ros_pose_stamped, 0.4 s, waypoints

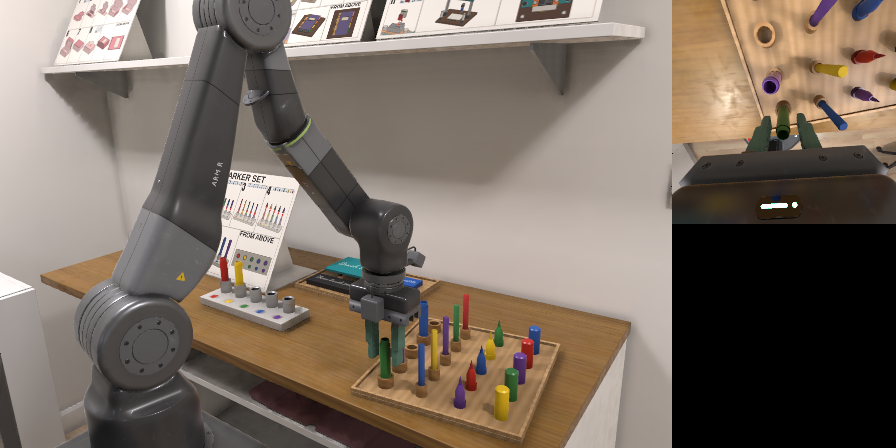R 419 -143 68, 0 0 -100, 0 -100 0, 36. Base. Camera -267 -615 529, 74 61 -27, 63 -78 -4
pose: {position: {x: 0.4185, y: -0.1434, z: 0.0683}, orientation: {x: -1.000, y: -0.002, z: 0.001, w: 0.001}}
gripper: {position: 0.0361}
base: {forward: 0.0000, left: 0.0000, turn_left: 0.000}

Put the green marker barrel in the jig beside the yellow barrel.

pose: {position: {x: 0.4201, y: -0.1421, z: 0.0683}, orientation: {x: -1.000, y: 0.000, z: 0.000, w: 0.000}}
gripper: {position: 0.0367}
base: {forward: 0.0003, left: 0.0000, turn_left: 0.000}
